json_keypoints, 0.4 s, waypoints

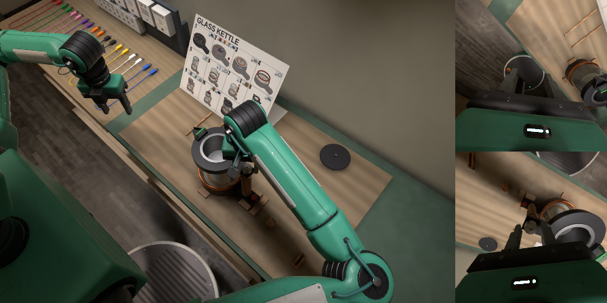R 499 -120 215, 0 -1 -100, -54 84 -1, 42. L 386 270 273, 0 -1 -100, 59 -81 1, 59. Base. Camera 217 -350 916, 35 37 -86, 65 -75 -6
{"right": {"points": [498.8, -118.8, 334.6, 515.7, -146.5, 215.0, 482.6, -94.4, 214.2]}, "left": {"points": [385.4, 271.5, 392.5, 408.9, 238.4, 272.8, 362.2, 302.4, 272.2]}, "base": [0.0, 0.0, 0.000]}

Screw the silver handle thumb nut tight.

{"right": {"points": [499.7, -118.3, 334.5, 526.5, -134.6, 214.7, 472.4, -105.0, 214.4]}, "left": {"points": [385.6, 271.6, 392.4, 409.0, 238.5, 272.8, 362.4, 302.5, 272.1]}, "base": [0.0, 0.1, 0.000]}
